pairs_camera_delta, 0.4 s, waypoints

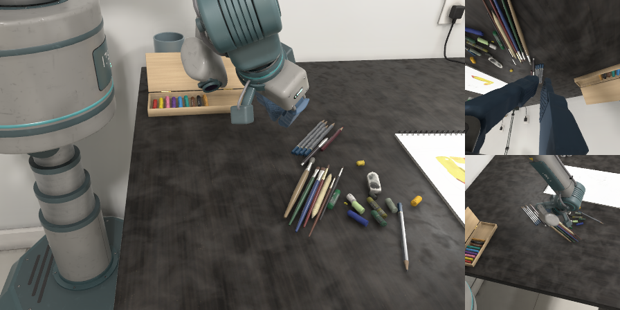R 79 -71 622, 29 34 90, -71 -56 44, 9. Camera 1190, 3 -82 -57

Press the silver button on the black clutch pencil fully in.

position x=+64 y=+14 z=+107 rotation rx=+6.2 ry=+5.0 rz=-17.9 grip=+1
